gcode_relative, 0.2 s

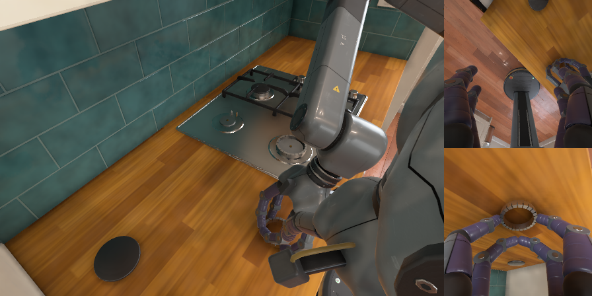R 589 -125 937, 42 2 -91, -3 100 1, 63, tips 22 -39 175, 22 43 175, -22 8 168, -22 -8 168. L 601 73 1141, 0 0 -100, 0 -100 0, 151, tips 22 88 176, 22 -88 176, -22 -88 176, -22 88 176. Camera 735 133 1460, -11 -71 -69, -99 17 -2

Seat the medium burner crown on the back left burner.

T1 G91 G1 X-0.1 Y-0.4 Z11.6 A0.0 B0.0 C0.0 S48.1
